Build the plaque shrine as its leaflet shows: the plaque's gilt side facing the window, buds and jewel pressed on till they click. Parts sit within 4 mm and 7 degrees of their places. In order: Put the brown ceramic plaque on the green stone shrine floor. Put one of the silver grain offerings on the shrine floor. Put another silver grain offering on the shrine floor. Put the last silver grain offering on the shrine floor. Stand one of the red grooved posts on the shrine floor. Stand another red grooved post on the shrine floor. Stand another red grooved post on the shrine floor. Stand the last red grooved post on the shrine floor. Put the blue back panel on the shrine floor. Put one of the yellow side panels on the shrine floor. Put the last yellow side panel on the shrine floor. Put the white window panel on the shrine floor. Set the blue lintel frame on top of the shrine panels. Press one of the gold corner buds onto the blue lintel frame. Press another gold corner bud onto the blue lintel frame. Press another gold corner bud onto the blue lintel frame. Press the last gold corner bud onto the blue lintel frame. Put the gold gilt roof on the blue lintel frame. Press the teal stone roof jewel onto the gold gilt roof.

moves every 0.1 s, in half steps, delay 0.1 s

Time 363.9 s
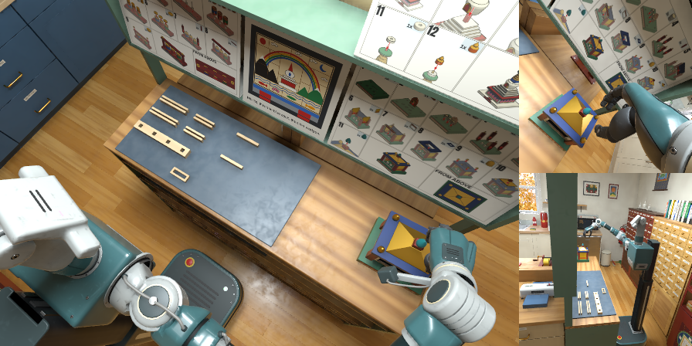C567 R581682277522597502532490594039t515520625i524573626m507574626r490540566l479539559e510672205

done
